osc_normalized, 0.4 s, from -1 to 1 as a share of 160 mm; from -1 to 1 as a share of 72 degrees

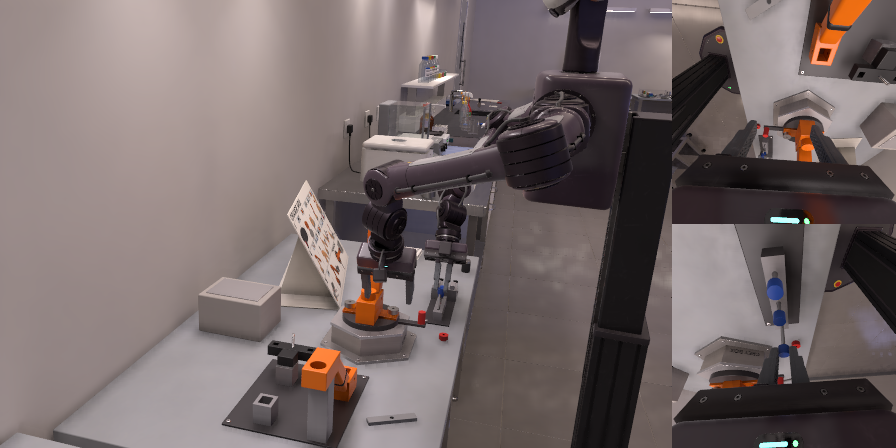R 321 -71 895, -6 57 -82, -100 -9 0, 15. L 359 310 1014, 3 -42 -91, 100 8 0, 76. Base. Camera 43 1473 1525, 34 -90 -29, -93 -36 4

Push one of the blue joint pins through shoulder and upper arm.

[0.000, -0.002, 0.027, 0.000, 0.000, 0.000, 1.00, 0.000, 0.000, 0.000, 0.000, 0.000, 0.000, -0.39, 0.000, 0.000, 0.000]
